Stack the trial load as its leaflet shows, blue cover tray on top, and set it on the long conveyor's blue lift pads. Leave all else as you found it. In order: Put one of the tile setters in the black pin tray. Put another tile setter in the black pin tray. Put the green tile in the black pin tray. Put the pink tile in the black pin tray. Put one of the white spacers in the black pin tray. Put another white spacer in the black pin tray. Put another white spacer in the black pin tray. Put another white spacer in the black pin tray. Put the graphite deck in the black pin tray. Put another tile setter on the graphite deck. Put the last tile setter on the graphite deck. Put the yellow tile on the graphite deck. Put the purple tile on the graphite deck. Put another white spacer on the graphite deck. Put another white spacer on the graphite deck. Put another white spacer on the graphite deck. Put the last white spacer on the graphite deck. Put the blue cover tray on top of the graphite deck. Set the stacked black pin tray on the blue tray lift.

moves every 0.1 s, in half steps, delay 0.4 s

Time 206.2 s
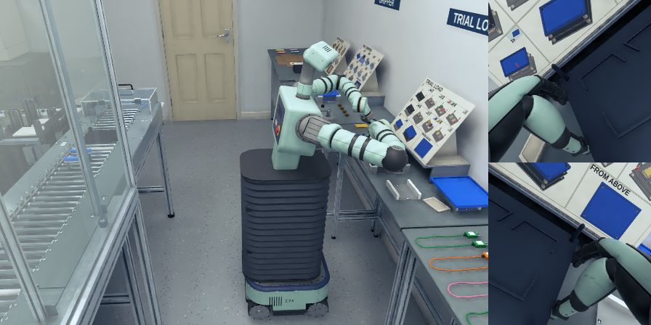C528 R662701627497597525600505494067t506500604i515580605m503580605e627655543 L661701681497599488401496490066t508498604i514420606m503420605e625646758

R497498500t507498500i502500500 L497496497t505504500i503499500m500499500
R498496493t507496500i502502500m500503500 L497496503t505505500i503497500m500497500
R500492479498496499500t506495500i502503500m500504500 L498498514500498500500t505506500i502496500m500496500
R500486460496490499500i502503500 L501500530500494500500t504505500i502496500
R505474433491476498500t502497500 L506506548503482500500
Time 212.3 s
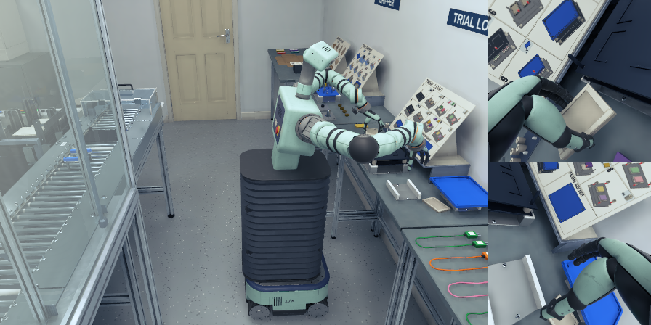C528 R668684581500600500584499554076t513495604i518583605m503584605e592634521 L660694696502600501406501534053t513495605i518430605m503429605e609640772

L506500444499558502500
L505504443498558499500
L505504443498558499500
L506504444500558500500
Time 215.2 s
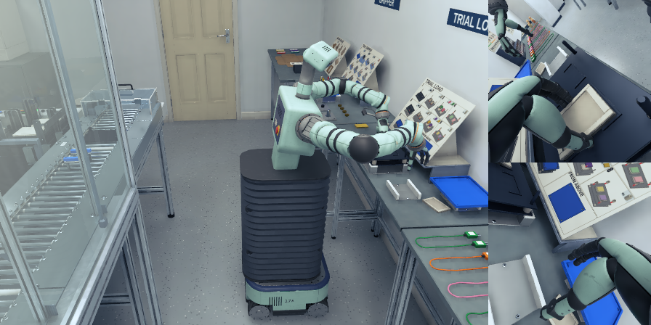C528 R668684581500600500584499554076t513495604i518583605m503584605e592634521 L661697664502600499499501600053t512495605i517430605m504429605e629651753

R508566427497516500500 L498478511500496500500t500502500i500498500m500497500
R507562431498516499500 L499466531500484500500t500504500i500496500m500496500
R504554440498512499500 L501456557500472500500t500502500i500494500m500495500
R503538457498510499500 L502454586500460500500m500496500
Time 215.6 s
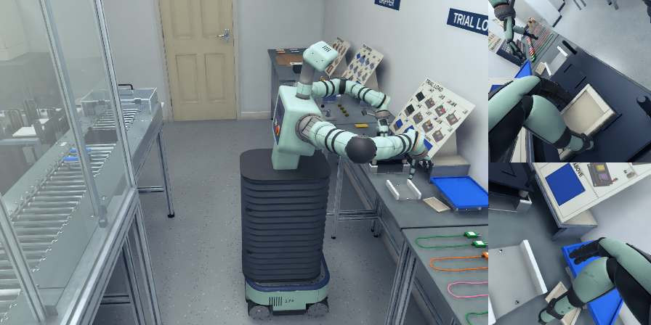C528 R670692573500600501587499549080t513492604i518588605m503587605e589634520 L661697664502600499499501600056t513497605i518428605m504428605e629651753

R501522474 L503458606500450503500
R499508489 L504464615500446503500
R497500497499502502500 L505472616500444503500
L505484616502444501500
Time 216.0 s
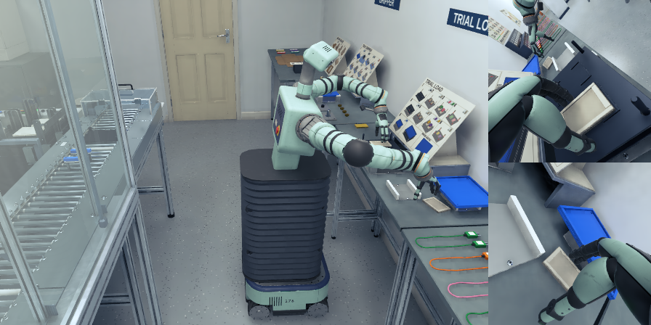C528 R672706557500600500592500540080t513492604i518587605m503588605e587637520 L661691671502600499487501599064t512500605i518424606m504424605e624646759

L504494617502446501500
L505500613500448503500
L504502605502452501500
L504502578502464501500
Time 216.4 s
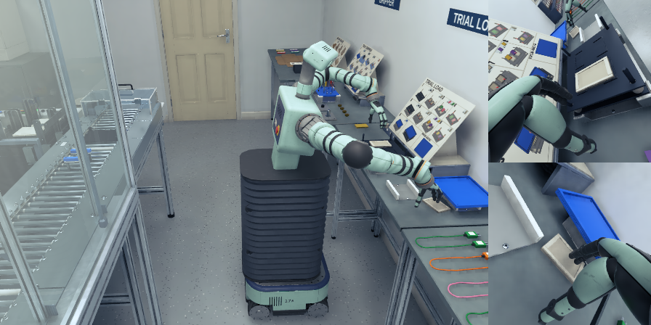C528 R672709554500600500593500537080t513492604i518587605m503588605e587638519 L662683695501600499449501586066t512500605i518421606m504422605e606637773

L501502548502476501500
L500500524
hold
hold
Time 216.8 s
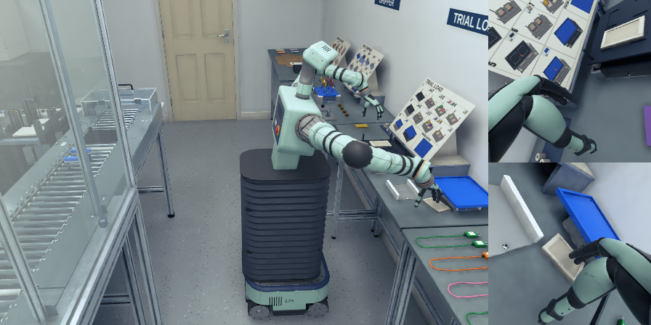C528 R672709554499600500593501537080t513492604i518587605m503588605e587638519 L664683720500600500419500559066t512500605i518421606m504422605e589632780

hold
R499504502
R499512502
R497518500501500498500
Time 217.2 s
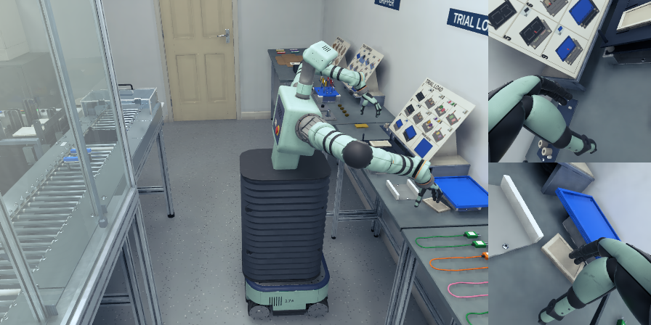C528 R672709554499600500593501537080t513492604i518587605m503588605e587638519 L664684726499600500413499550066t512500605i518421606m504422605e585631781

R494518500
R491512498
R484504497
R477498493
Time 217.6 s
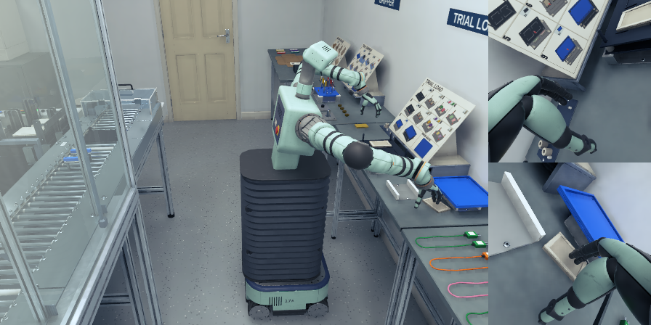C528 R672712554500600500593500537080t513492604i518587605m503588605e588639519 L664684726499600500414499550066t512500605i518421606m504422605e585631781

R470498492
R467498490m500499500
R467498490
R468498491
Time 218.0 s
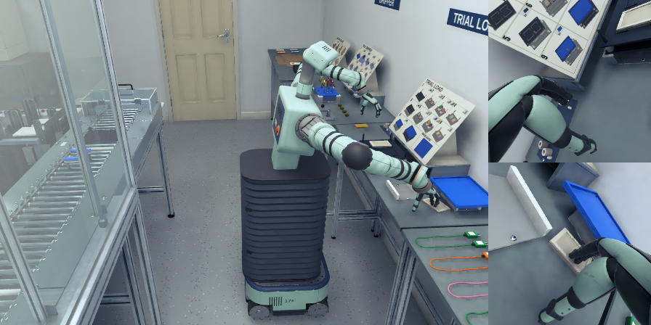C528 R670714553500600500593500537080t513492604i518588605m503589605e587639519 L664684726499600500414499550066t512500605i518421606m504422605e585631781

R468498491
R474498493
R481496497
R491486498
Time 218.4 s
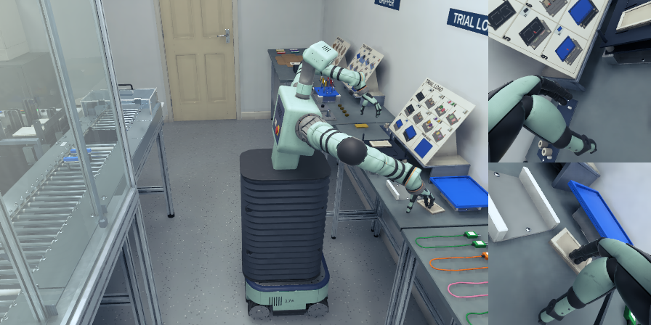C528 R663714551501600500593499537080t513492604i518588605m503588605e582635519 L664684726499600500414499550066t512500605i518421606m504422605e585631781

R500476500
R502472501
R499474502
R499484502
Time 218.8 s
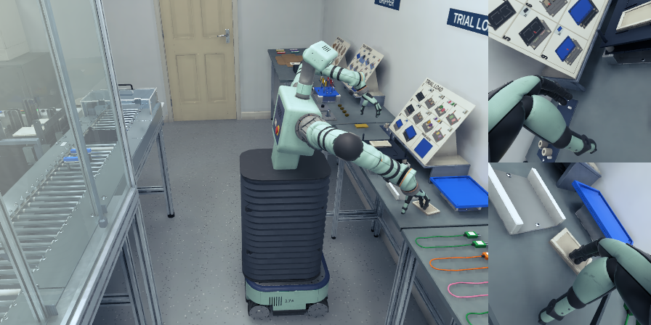C528 R658714550500600500593500537080t513492604i518588605m503588605e579631519 L664684726499600500414499550066t512500605i518421606m504422605e585631781

hold
hold
hold
hold
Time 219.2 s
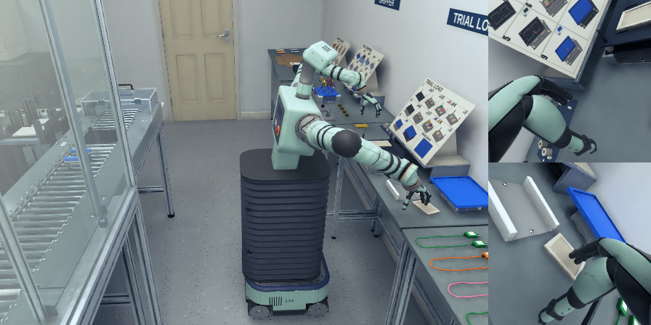C528 R659709550500600500593500537080t513492604i518588605m503588605e578628520 L664684726499600500414499550066t512500605i518421606m504422605e585631781

hold
R498496499
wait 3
R512498508498502499500t500507501i500495501m500495500
R528500516498504499500
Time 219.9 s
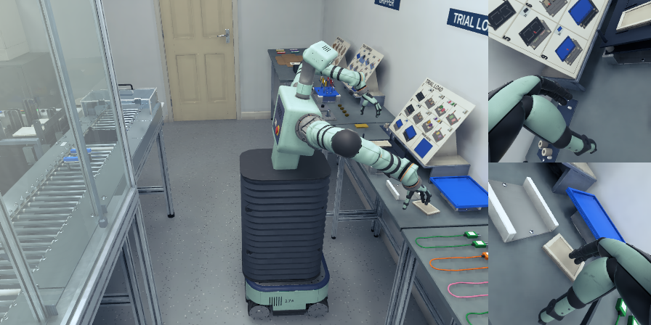C528 R659709550500600500593500537080t513492604i518588605m503588605e578628520 L664684726499600500414499550066t512500605i518421606m504422605e585631781

R549504526501506498500i500495500m500495500
R560506531501510498500i500496500m500495500
R553504527500510497500t500502500i500499500m500499500e546540502
R535502520t500508501i500496501m500497500
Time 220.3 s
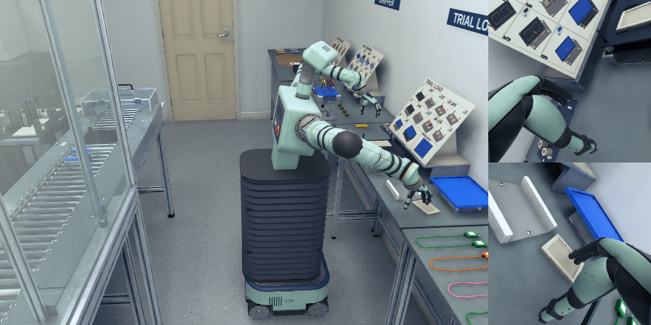C528 R661709551500600500593500536078t513495605i518585606m503585605e578629520 L664684726499600500414499550066t512500605i518421606m504422605e585631781

R515498510t499500500i499500500m500499500
R502496504t500505500i500496500m500497500
Rt500496499i500502499m500499500
R497496500500502500500t500501500i500501500m500498500
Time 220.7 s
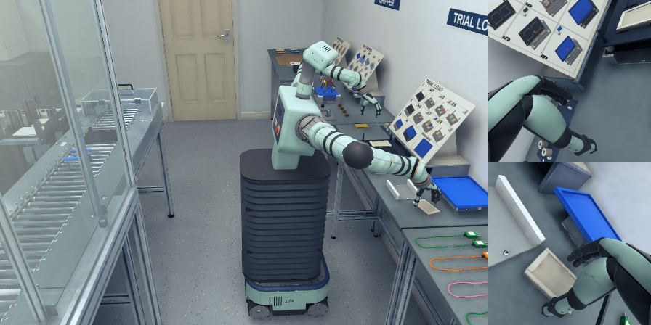C528 R673711556501600500595499530069t513499605i518581606m503581605e588639519 L664684726499600501414499550066t512500605i518421606m504422605e585631781

Rt500496499i500502499m500501500
hold
R498498499
R498504499t500499500
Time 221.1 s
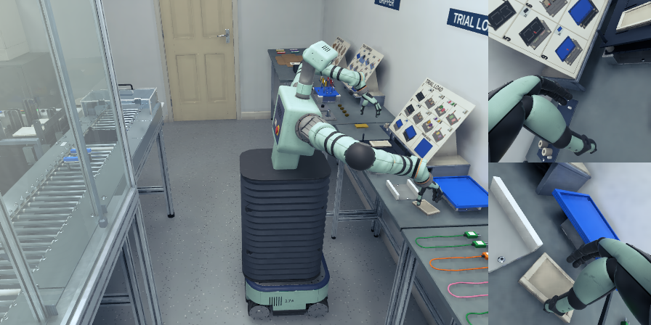C528 R674711557502600500595498530064t513502605i518579606m504579605e590640520 L664684726499600500414499550066t512500605i518421606m504422605e585631781

R497512500
R499516502
R500518500
R498514499
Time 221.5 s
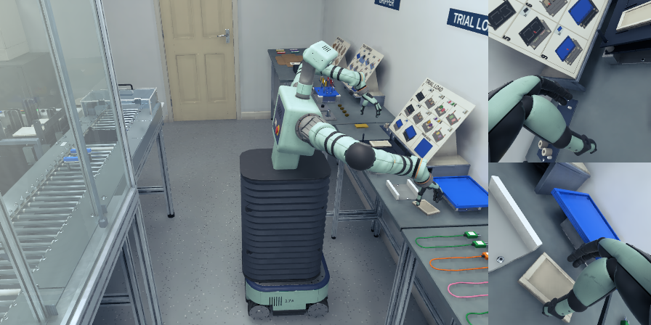C528 R674711557501600500596499529068t513499604i518580605m504580605e590640520 L664684726499600500414499550066t512500605i518421606m504422605e585631781

R497508500
hold
hold
hold
